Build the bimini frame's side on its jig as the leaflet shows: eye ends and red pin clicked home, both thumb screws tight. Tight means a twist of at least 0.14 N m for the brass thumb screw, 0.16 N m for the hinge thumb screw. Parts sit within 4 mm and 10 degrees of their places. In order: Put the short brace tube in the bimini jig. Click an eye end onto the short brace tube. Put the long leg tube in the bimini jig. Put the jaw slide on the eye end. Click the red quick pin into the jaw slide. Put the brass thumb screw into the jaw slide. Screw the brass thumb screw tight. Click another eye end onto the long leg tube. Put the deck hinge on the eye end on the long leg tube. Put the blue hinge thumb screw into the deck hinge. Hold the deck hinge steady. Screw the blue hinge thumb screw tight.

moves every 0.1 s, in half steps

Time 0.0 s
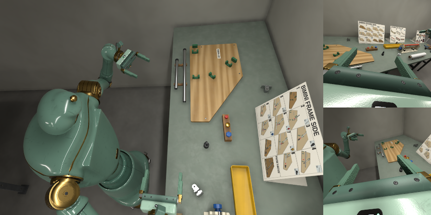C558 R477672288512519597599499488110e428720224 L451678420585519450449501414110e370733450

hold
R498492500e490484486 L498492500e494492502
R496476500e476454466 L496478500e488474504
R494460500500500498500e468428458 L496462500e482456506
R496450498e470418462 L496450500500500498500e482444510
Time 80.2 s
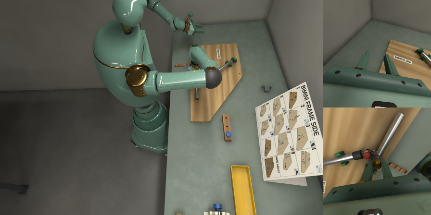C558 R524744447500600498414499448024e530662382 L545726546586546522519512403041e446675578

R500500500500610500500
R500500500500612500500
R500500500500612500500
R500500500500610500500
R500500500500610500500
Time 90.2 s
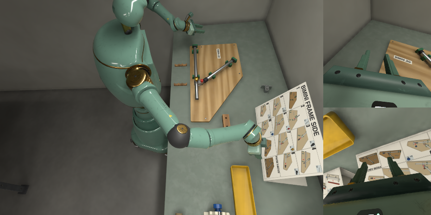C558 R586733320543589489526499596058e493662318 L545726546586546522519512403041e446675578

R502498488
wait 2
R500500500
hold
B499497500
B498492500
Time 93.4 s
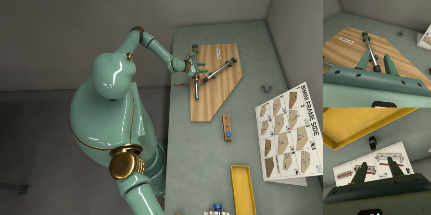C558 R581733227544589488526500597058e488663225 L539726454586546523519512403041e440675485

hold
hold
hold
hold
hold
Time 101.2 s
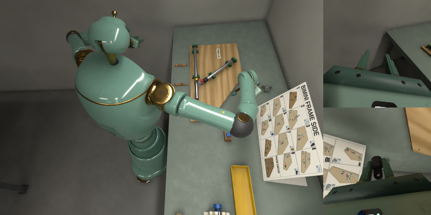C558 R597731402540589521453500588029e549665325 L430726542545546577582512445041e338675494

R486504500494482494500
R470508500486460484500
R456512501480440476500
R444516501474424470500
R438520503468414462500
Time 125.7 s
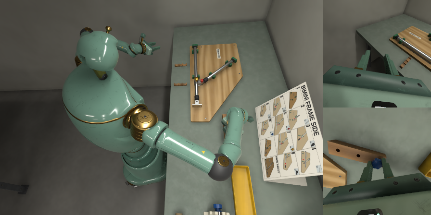C558 R558751351500600499544500410027e526673290 L461726518564546561564512424041e359675497

R500476500 L508504478500504498500
R498452502500498500500 L517510452498510498500
R488436516500488500500 L529514426498514496500
R476434536500474500500 L537514406498518494497
R459446568500452500500 L543518392498522494507
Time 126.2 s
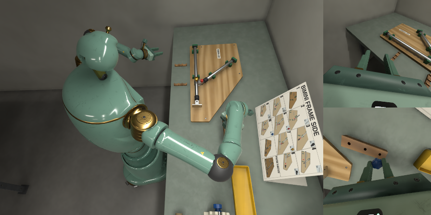C558 R555739355500600500553500415027e526670290 L467729503572544554556510418038e364679497

R443462591500432500500 L545520387498524494495
R435476603500424500500e535504570 L545520385498524494500e560538497
R435486605500422502500 L543520382498524492493e564540493
R435494605500422502500 L543522382498524492500
R433502607502424500500 L543528380496524492497
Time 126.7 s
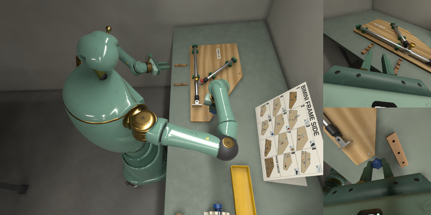C558 R538733382500600499595500469027e534672310 L480734471584540536537505407027e380691496

R433512603502426500500 L545528381496524492500
R439520593502430500500 L547526381498524492500e572548467
R449522577502442500500 L545522383498522492500e572542463
R459518562502456500500 L543520382498522492500
R472512542500470500500 L543518384498524492500
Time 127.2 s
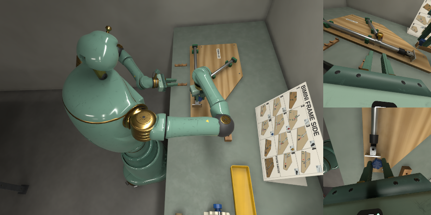C558 R523738405500600500596500527027e536678334 L493741439593534517517501402024e400705486

R482508526500480500500 L545518387498524492500
R492504512 L543520390498524492500
L537518396500522492500e559520451
L529516412500518494500e551514457
L525512430498514494500e538512462
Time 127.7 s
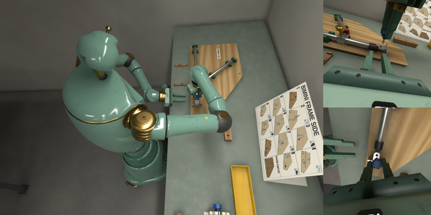C558 R521739408500600500593500536027e535680338 L504746411596527498498500400024e416712472

L517508452498510496500
L508506470500506498500
L502504486
L500500496
hold
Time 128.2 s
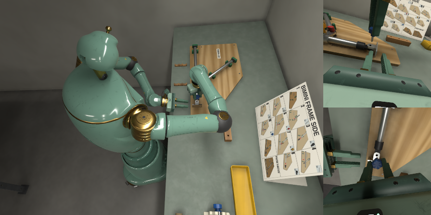C558 R521739408500600500593500536027e535680338 L507748403597525493493499400024e420714468

hold
L500500500
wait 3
R498508502502500502500
R498518502
R498520502
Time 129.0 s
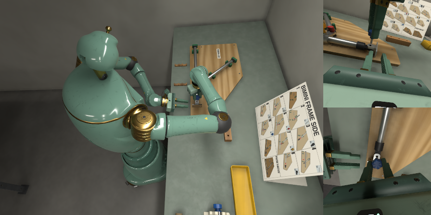C558 R520741409499600500593500536027e535681337 L507748403597525493493499400024e420714468

R498516502
R500512500
R500512500
R500510500
R500508500
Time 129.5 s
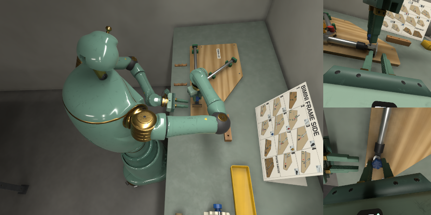C558 R520745409499600500593500536027e534684338 L507748403597525493493499400024e420714468

hold
hold
hold
R498504500 L512508502500502500500
R498506500 L522518502
R500508500 L524518500
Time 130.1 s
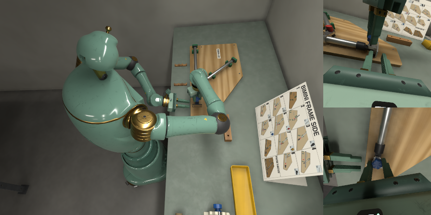C558 R520746409500600500593500536027e534684338 L509750404597525492492499400024e421713467

R500506500 L520514498
L518510498
L516508498
L516506498
L514504498
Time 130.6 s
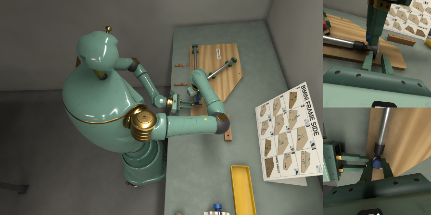C558 R520747409500600500593500536027e534685338 L514753403597525492492499400024e424714464

hold
hold
L500500500500500500476
hold
hold
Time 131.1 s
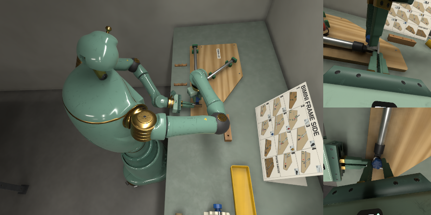C558 R520747409500600500593500536027e534685338 L515753403597524492492499400005e424714463

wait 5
L498500498
hold
hold
R500502500502546500500
R500502500502592500500
R500500500502610500500
R500500500500612500500
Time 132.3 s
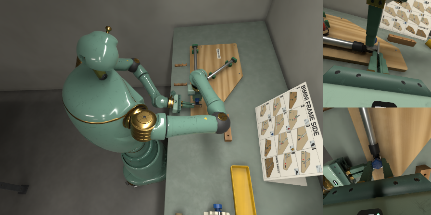C558 R521747409500600501598500482027e534683338 L515753403597524492492500400005e424714463

R500500500500612500500
R500500500500610500500
R500500500502610500500
R500500500500610500500
R500502500500612500500
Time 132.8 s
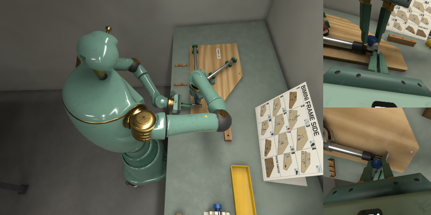C558 R521747409500600500534500406027e535679339 L515753403597524492492500400005e424714463

R500502500500612498500
R500502500500612498500
R500502500500610500500
R500502498500610500500
R500502498500612500500
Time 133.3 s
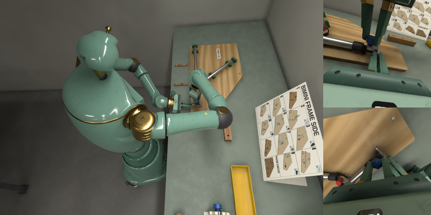C558 R521747409500600500435500424027e536676340 L515753403597524492492499400005e424714463

R500502500500610500500e502478508
R500502500500610500500
R500502500500610500500
R500502500500612500500
R500502500500612500500
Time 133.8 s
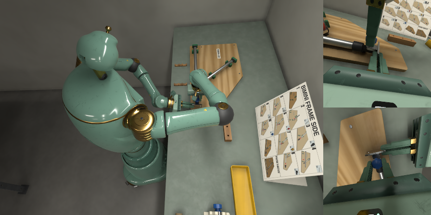C558 R520747408500600500402500519027e536671342 L515753403597524492492499400005e424714463

R500500500500610500500
R500500500500610500500
R500500500500610500500
R500500500500612500500
R500500500500612500500
